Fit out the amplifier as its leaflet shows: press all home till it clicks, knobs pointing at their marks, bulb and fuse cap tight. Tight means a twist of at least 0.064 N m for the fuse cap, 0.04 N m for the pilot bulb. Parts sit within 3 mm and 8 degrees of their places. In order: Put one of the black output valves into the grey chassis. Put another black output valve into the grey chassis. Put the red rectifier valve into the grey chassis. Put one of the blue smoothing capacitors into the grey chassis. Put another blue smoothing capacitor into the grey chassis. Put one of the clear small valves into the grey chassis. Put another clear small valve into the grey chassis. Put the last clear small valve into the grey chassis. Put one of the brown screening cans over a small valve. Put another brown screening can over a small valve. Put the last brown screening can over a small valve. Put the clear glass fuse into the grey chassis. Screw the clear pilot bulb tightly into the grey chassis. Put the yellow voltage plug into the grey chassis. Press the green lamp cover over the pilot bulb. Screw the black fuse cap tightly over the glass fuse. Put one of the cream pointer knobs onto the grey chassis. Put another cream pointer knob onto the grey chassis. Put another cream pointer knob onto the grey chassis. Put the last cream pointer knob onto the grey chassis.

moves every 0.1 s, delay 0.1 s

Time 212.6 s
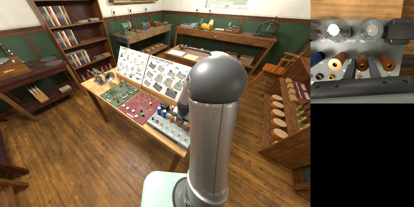C546 R545656354504600508585500448028e530529291 E505546

hold
R500501500
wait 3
R500502501
hold
R500503501
R500504501
R500505501
R500506501
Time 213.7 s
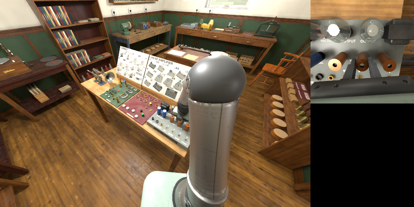C546 R545656354504600507585500448028e530529292 E505546

R499507501
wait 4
R500506500
R500505500
R500504500
R500502500
R500501500
R500499500
R500498500
hold
R500497500
hold
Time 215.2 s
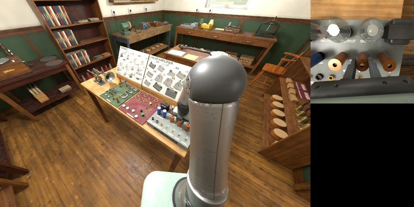C546 R545656354504600508585500448028e530529291 E505546

hold
hold
hold
R500498499
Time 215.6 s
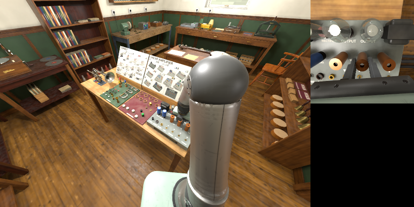C546 R545656354504600508585500448028e530529291 E505546

R500496500
R500492500
R501489500
R500485500
